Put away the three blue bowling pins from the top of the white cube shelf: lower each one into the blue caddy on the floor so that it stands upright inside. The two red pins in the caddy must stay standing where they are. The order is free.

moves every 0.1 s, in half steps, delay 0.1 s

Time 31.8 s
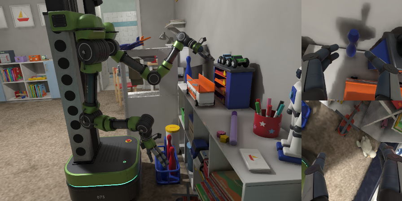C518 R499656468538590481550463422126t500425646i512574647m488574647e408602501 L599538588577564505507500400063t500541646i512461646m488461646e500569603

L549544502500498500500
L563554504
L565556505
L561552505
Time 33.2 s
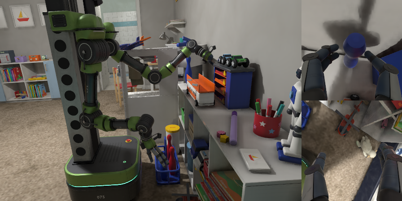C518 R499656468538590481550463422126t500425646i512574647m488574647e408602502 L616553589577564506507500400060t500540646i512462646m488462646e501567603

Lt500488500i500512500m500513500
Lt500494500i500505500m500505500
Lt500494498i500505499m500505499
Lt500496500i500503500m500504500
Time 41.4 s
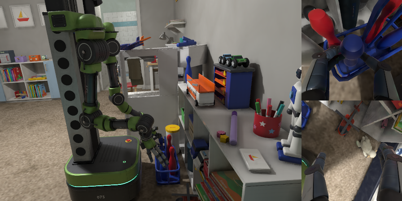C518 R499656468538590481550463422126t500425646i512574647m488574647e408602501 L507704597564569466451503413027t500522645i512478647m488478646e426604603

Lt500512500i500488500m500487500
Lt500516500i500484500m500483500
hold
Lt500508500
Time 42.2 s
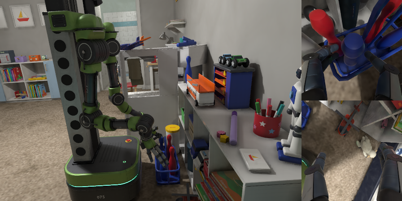C518 R499656468538590481550463422126t500425646i512574647m488574647e408602501 L506704597564569466451502413063t500541645i512460646m488460646e425604602

L462408530
L469388544
L483378554
L506372561
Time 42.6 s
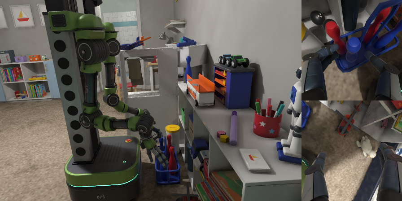C518 R499656468539590481550463422126t500425646i512574647m488574647e408602501 L502691601564569466451502413063t500541645i512460646m488460646e416604596

L523370562499496498500
L535368560499486498500
L538368555499472498500
L539368548499460498500
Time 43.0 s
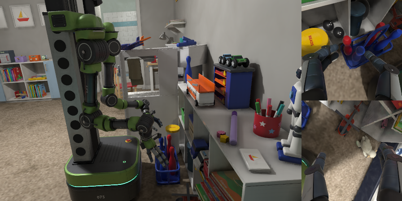C518 R499656468538590481550463422126t500425646i512574647m488574647e408602501 L504671610565569467453503412063t500541645i512460646m488460646e414603593

L538372544499454498500
L538378538501450496500
L537382534501450496500
L535388528499448496500
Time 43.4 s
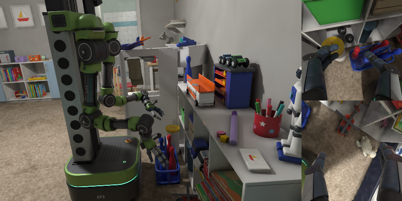C518 R499656468538590481550463422126t500425646i512574647m488574647e408602501 L510651618571569483474503404063t500541645i512460646m488460646e410602589

L534392526499448496500
L535398522499448496500
L535400522501448496500
L536404519501450496500
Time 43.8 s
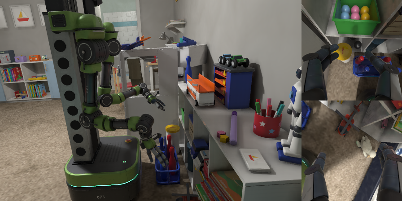C518 R499656468538590481550463422126t500425646i512574647m488574647e408602501 L516634623573568503502503400063t500541645i512460646m488460646e406601588

L536404518501450496500
L537406515501450496500
L539406514501450496500
L540406512499450496500
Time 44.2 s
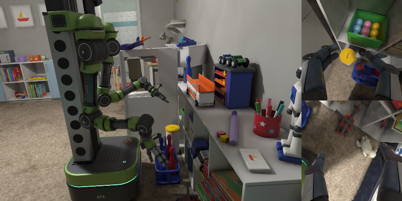C518 R499656468538590481550463422126t500425646i512574647m488574647e408602501 L522619626570567524529504404063t500541645i512460646m488460646e403601591

L540406512499448496500
L542406511499448496500
L544404510501448496500
L547402507501450496500
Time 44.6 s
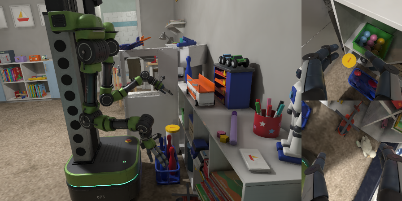C518 R499656468538590481550463422126t500425646i512574647m488574647e408602501 L528605629562566542554503416063t500541645i512460646m488460646e409603598

L549402507501450496500
L551400506501448496500
L551398508499448496500
L555392507499448496500
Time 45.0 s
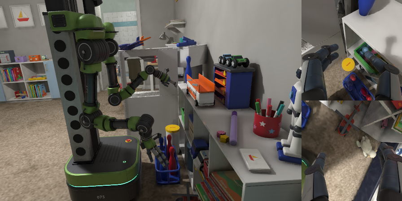C518 R499656468538590481550463422126t500425646i512574647m488574647e408602501 L536590631549565558575502434063t500541645i512460646m488460646e426604603

L559388507499448496500
L563380506499448498500
L568374507499452498500
L572370507501460497500
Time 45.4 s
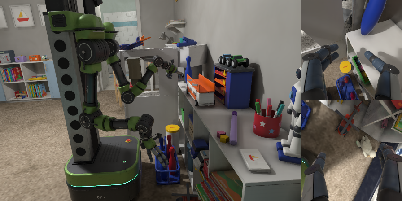C518 R499656468538590481550463422126t500425646i512574647m488574647e408602501 L545573632532565569591501458063t500541645i512460646m488460646e453600602

L575370508501472497500
L576376512
L575382515
L570398520500498500500
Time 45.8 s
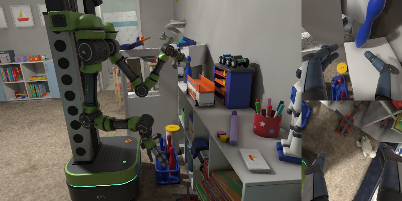C518 R499656468538590481550463422126t500425646i512574647m488574647e408602501 L556553633519564574597500475063t500541645i512460646m488460646e479588599

L563418525
L548448530
L536474530
hold
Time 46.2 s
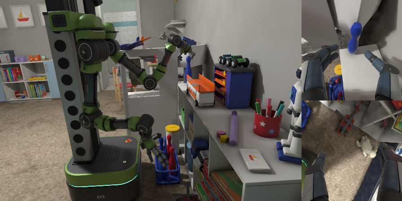C518 R499656468538590481550463422126t500425646i512574647m488574647e408602501 L567539636518564574597501476063t500541645i512460646m488460646e493576601

L509496514
hold
hold
hold
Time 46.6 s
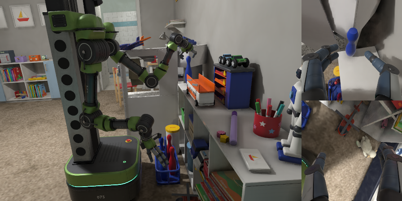C518 R499656468538590481550463422126t500425646i512574647m488574647e408602501 L570538639518564574597500476063t500541645i512460646m488460646e495574602

L501514515
L505528532
L510546554
L512556568
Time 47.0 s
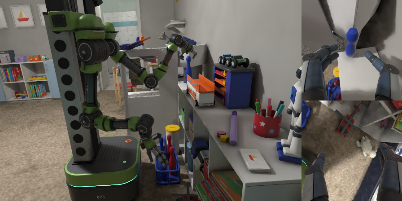C518 R499656468538590481550463422126t500425646i512574647m488574647e408602501 L570541642518564574597500476063t500541645i512460646m488460646e494575603

L513556569
L511552564
L509540550
L507532538
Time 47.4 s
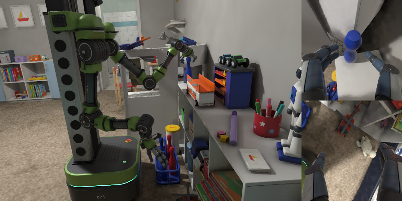C518 R499656468538590481550463422126t500425646i512574647m488574647e408602501 L573549652518564574597500476063t500541645i512460646m488460646e490578609

L503518522
hold
L499502504
hold
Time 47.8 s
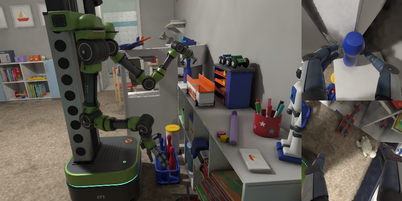C518 R499656468538590481550463422126t500425646i512574647m488574647e408602501 L574553656518564574597500476063t500541645i512460646m488460646e489580611

L498500501
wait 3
Lt500492500i500508500m500508500
Lt500488500i500512500m500512500
Lt500488500i500512500m500512500
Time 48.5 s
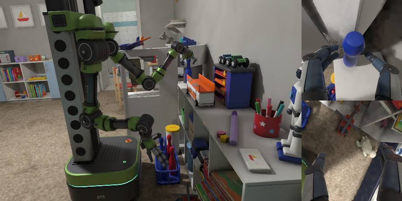C518 R499656468538590481550463422126t500425646i512574647m488574647e408602501 L574553656518564574597500476061t500539645i512461647m488461646e488580611

Lt500488500i500512500m500512500
Lt500489500i500512500m500512500
Lt500498500i500502500m500502500
Lt500492498i500507498m500507498
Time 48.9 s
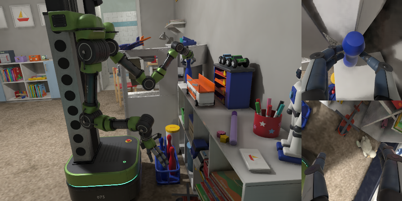C518 R499656468538590481550463422126t500425646i512574647m488574647e408602501 L574553656518564574597500476031t500524645i512476647m488476647e488580611

Lt500486495i500511496m500510497
Lt500482493i500515495m500514495
Lm500511496
L494488496i500516495
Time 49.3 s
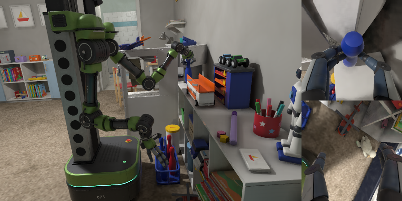C518 R499656468538590481550463422126t500425646i512574647m488574647e408602501 L574553656518564574597500476024t500520644i512478646m488481645e488580611

L490470489t500486495m500511497
L479454469
L461446441
L443448414
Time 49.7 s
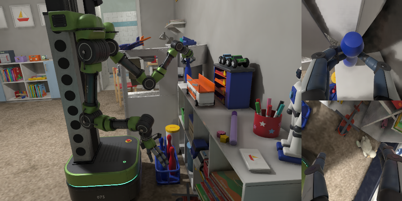C518 R499656468538590481550463422126t500425646i512574647m488574647e408602501 L573550655518564574597500476023t500520644i512478646m488481646e489579611

L430458393
L423472380
L419484373
L418494370500502500500
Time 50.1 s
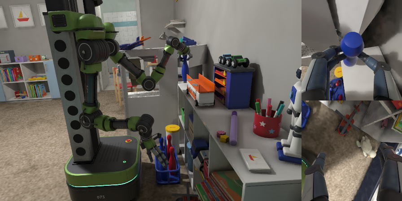C518 R499656468538590481550463422126t500425646i512574647m488574647e408602501 L563543640519564574597500475023t500520644i512478646m488481646e489580603

L420502369500508500500
L421510368498518501500
L423518368499528503500
L426524369499538503500
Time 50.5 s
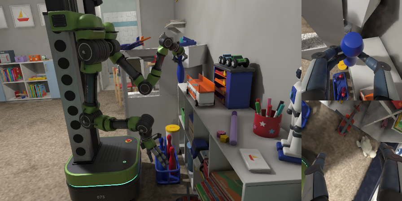C518 R499656468538590481550463422126t500425646i512574647m488574647e408602501 L550543620522564574596500471023t500520644i512478646m488481646e483584591

L431532371499546503500
L437538376499550503500
L445546381499550503500
L452554390499552503500
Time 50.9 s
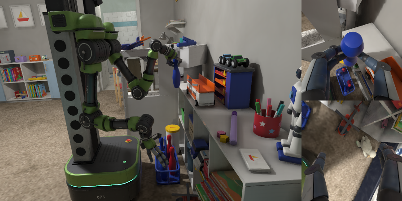C518 R499656468538590481550463422126t500425646i512574647m488574647e408602501 L540547599538564567587500451023t500520644i512478646m488481646e472590584

L460560395499552503500
L467568403499552503500
L472574410499552503500
L477582419499552503500
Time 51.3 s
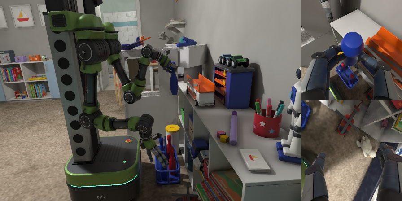C518 R499656468538590481550463422126t500425646i512574647m488574647e408602501 L533556582554565554570501428023t500520644i512478646m488481646e458597584

L477588426499552503500
L476596436498552501500
L471602446498552501500
L465608459498554501500
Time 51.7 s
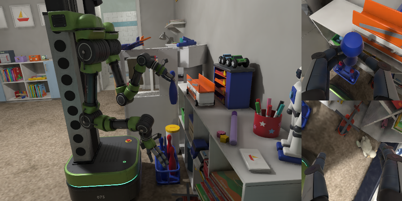C518 R499656468538590481550463422126t500425646i512574647m488574647e408602501 L530569570566566537547502412023t500520644i512478646m488481646e442602592

L454612471499554503500
L442616484499552503500m500512496
L427616497499552503500
L417616509498550501500
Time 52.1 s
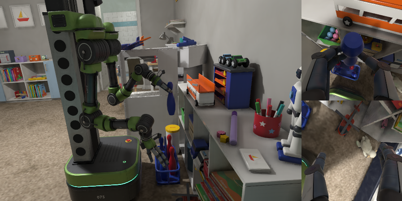C518 R499656468538590481550463422126t500425646i512574647m488574647e408602501 L524587563573566517520503402023t500520644i512478646m488481646e422604605

L409614518496548501500
L407614525496542501500
L412614526498532501500
L422612524498520501500
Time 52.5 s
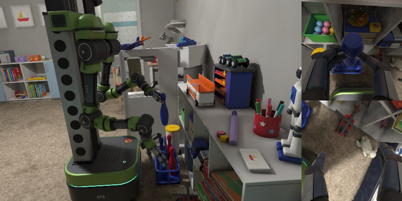C518 R499656468539590481550463422126t500425646i512574647m488574647e408602501 L511606565574567496493502400023t500520644i512478646m488481646e396599614

L438604521500510500500
L456592515
L474576511
L485554505
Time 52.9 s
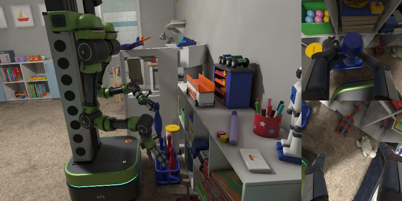C518 R499656468539590481550463422126t500425646i512574647m488574647e408602501 L500622569573567489485501401023t500520644i512478646m488481646e379591616

L492532503
L496514501
hold
hold
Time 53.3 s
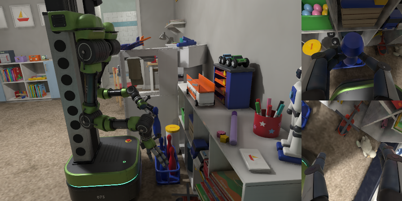C518 R499656468539590481550463422126t500425646i512574647m488574647e408602501 L498629569573567489485501401023t500520644i512478646m488481646e377590617

hold
L500524500500502500500
L500552500501504502500
L501586502501506502500
L501610502501510502500
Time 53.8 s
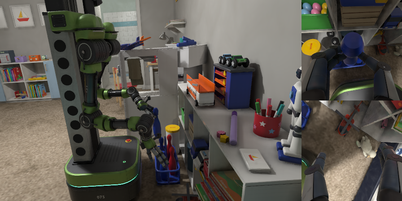C518 R499656468539590481550463422126t500425646i512574647m488574647e408602501 L498632569573567489484501401023t500520644i512478646m488481646e377590616

L503628501501512502500t500487496
L507634502499512503500
L513634502499510503500
L518632502501508502500
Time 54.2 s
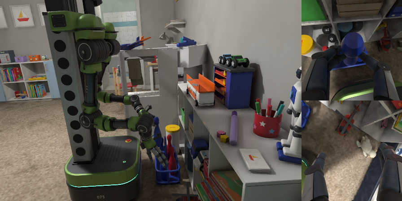C518 R499656468539590481550463422126t500425646i512574647m488574647e408602501 L499651569572568485478502402023t500520644i512478646m488482646e381592612

L520626502500506500500
L520620502500506500500
L518614502500506500500t500487496i500514496m500510496
L513608502
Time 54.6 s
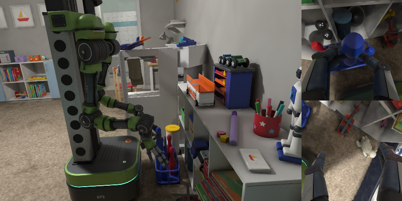C518 R499656468538590481550463422126t500425646i512574647m488574647e408602501 L502672570571568482474501403023t500521644i512479646m488482646e389597608

L509604501501504502500
L505598503501504502500i500513496m500509497
L503590501
L501580502
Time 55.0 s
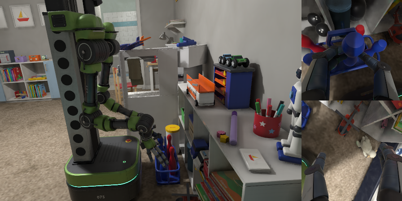C518 R499656468538590481550463422126t500425646i512574647m488574647e408602501 L504689570570568480472501404023t500521645i512479646m488482645e400601606

L500568500500502500500t500487496
L500556500
L500542500
L500532500
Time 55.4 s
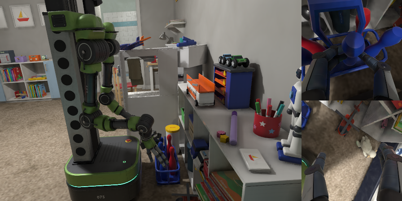C518 R499656468538590481550463422126t500425646i512574647m488574647e408602501 L504700570570568479471501404023t500521645i512479646m488482645e408603604

hold
hold
hold
hold
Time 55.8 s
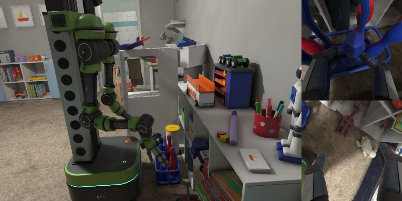C518 R499656468539590481550463422126t500425646i512574647m488574647e408602501 L504704570570568479470501405023t500521645i512479646m488482645e411603604

Lt500491497i500509497m500506498
L497502499t500497499i500503499m500502499
Lt500501500i500499500m500499500
Lt500502500i500498500m500498500
L498500501t500503500i500497500m500497500
Lt500504500i500496500m500496500
Lt500512501i500489500m500486501
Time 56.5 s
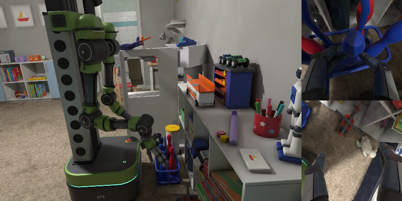C518 R499656468538590481550463422126t500425646i512574647m488574647e408602501 L504704570570568479470501404028t500523645i512476646m488480645e411603604

Lt500516501i500485500m500482501
hold
L498496501t500508500m500491500
L491484503
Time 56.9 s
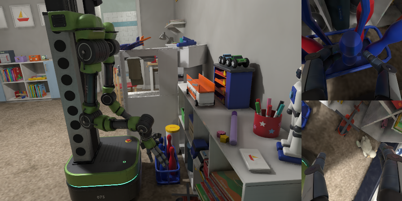C518 R499656468538590481550463422126t500425646i512574647m488574647e408602501 L504704570570568479470501405057t500538646i512463647m488464646e411603604

L481466506500498500500m500498500
L465444516
L454426526
L448410533
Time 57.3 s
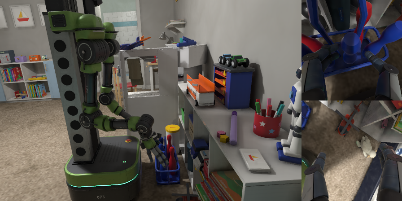C518 R499656468538590481550463422126t500425646i512574647m488574647e408602501 L501700571570569480471501404063t500541646i512461646m488461646e406602604

L447398531
L455388511
L465380489
L474378473
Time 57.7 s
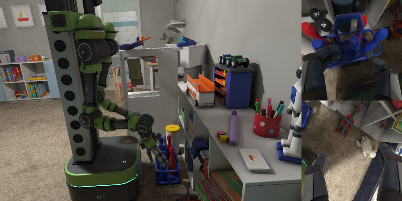C518 R499656468539590481550463422126t500425646i512574647m488574647e408602501 L493685575570569480471501404063t500541646i512460646m488461646e389597602

L479382469
L485396474
L488410479
L493428485
